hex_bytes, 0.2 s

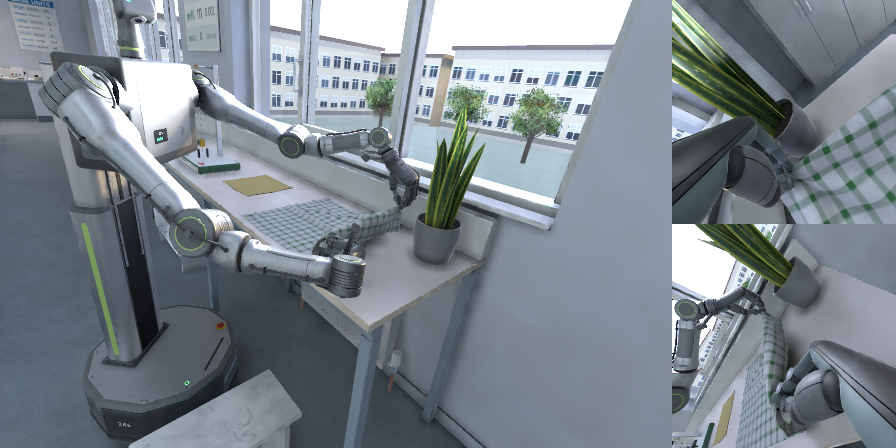R 24 412 807, -56 7 82, 77 39 50, 0, tips 11 53 146, 26 55 148, 5 68 149, -15 57 145, -33 60 130. L 270 388 1085, 14 98 11, -71 3 71, 0, tips 18 -47 147, 27 -62 149, 8 -60 150, -15 -57 145, -32 -59 130. Camera 1380, 4 41 91, 100 -9 0

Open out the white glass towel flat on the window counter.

7F77FF81084888C84AFFF80080080080980C800800800800800800800800800800800800800800800800FFF800800800800800800800800800800800800800800800
